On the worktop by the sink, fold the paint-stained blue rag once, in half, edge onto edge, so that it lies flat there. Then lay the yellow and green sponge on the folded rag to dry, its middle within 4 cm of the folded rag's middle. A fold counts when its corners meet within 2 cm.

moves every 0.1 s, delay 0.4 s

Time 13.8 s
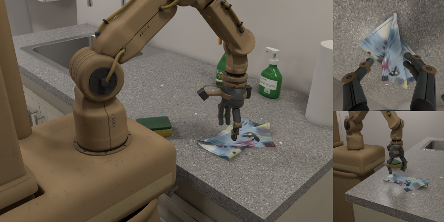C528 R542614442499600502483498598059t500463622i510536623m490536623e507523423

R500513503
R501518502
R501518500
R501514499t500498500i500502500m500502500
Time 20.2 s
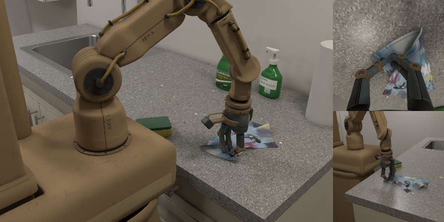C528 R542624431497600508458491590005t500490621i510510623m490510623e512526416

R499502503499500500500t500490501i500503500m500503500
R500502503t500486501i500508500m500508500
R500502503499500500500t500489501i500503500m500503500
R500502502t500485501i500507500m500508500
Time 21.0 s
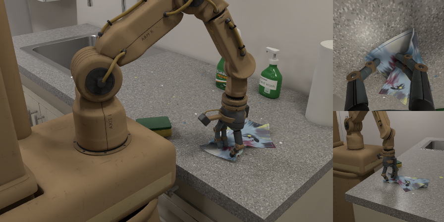C528 R541624434498600505458494591030t500476621i510520623m490520623e511526419

R499502503500500500500
R500502502t500490500i500506500m500507500
R500502502t500492500i500505500
R499502502t500492500i500506500m500506500
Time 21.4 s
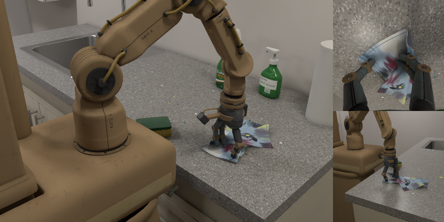C528 R540624435498600504458496591046t500466622i510527623m490526623e511526420

R499502502t500493500i500506500m500505500
R499501502500500500500t500493500i500506500m500506500
R499501503t500495500i500505500
R500501503t500495500i500508500m500506500
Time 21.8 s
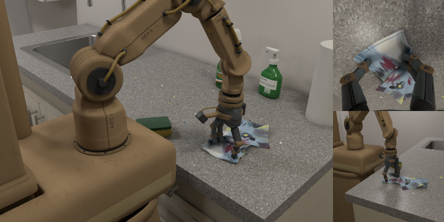C528 R540624437499600503458497591060t500458622i510532623m490533623e510525421

R500501502t500498500
R500501502t500496500i500510500m500509500
R500501503t500499500i500504500
R499501503t500496500i500505500m500511499
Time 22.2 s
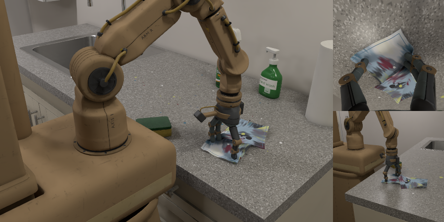C528 R539624438499600502458497591070t500453622i510537623m490537623e510525422

R499501503t500499500i500501500m500505499
R499501503t500497500i500505500m500506500
R500501503t500500501i500502500m500501500
R500501503500500500500t500497500i500506500m500504500
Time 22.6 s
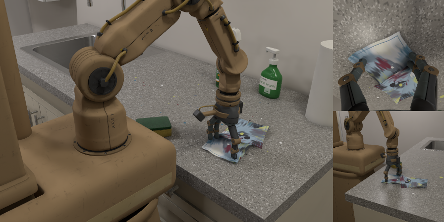C528 R538624439499600503458497591083t500448622i510546623m490545623e509525422

R499501503t500500501i500503499m500501500
Rt500499500i500505500m500503500
R500501501
hold
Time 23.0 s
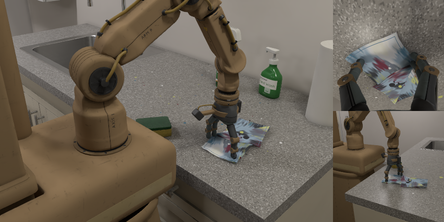C528 R538624440499600502458498591092t500444621i510549624m490551623e509526423

Rt500502501
R501500500t500503501
hold
Rt500504502
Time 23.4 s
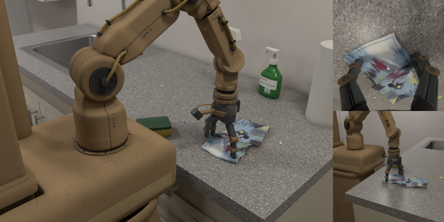C528 R537624441500600502458498591099t500441621i510554623m490554623e509526424

hold
R501500500t500502501i500502500m500503500
R501493500t500501501i500503500m500504500
R502484500500501501500t500504501i500498500m500497500
R504483500500504501500t500505500i500496500m500495500
R507487500501507500500
R509492500501509500500i500496500m500495500
R510494500501510500500t500502500i500496500m500495500
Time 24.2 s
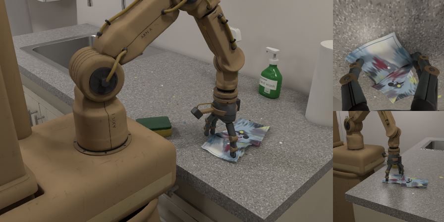C528 R537623441499600502458498591099t500443622i510556623m490556623e508525424

R510494500502511500500i500496500m500495500
R510494500502511500500t500502500i500496500m500495500
R510494500501511501500t500503500i500496500m500495500
R511494501501511500500t500503500i500496500m500495500
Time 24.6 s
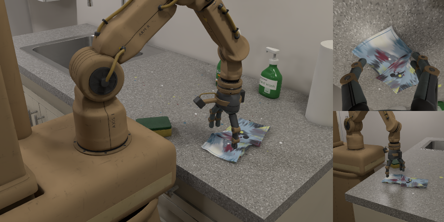C528 R540617441499600503466497594089t500448622i510552624m490551623e507522422

R511495501501510500500t500503500i500496500m500495500
R510495500501510500500t500503500i500496500m500495500
R510494500501511500500t500504500i500496500m500495500
R510494500502511500500t500504500i500496500m500495500
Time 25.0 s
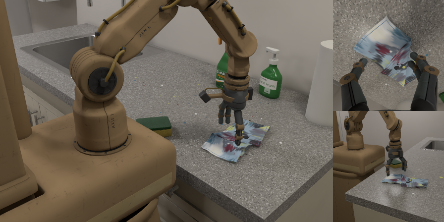C528 R543614442499600505480495598083t500450623i510548623m490546623e508523421

R510495501502511500500t500504500i500496500m500495500
R510495500501510500500t500504500i500495500m500495500
R507496500500506500500t500504500m500495500
Rt500504500i500495500m500495500
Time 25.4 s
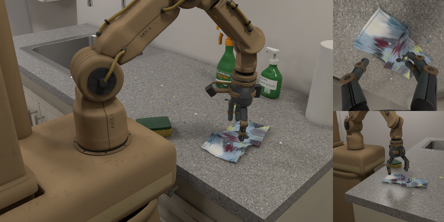C528 R548611442500600507498493600073t500454623i510543623m490540623e509524420

Rt500504500i500495500m500495500
Ri500495500m500495500
Rt500503500i500495500m500495500
Rt500503500i500495500m500495500
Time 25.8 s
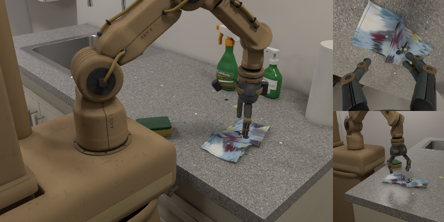C528 R552609442501600508512492599064t500458623i510538623m490534623e510524420

Rt500504500i500495500m500495500
Rt500504500i500495500m500495500
Rt500505500i500495500m500495500
Rt500505500i500495500m500495500
Rt500505500i500495500m500495500
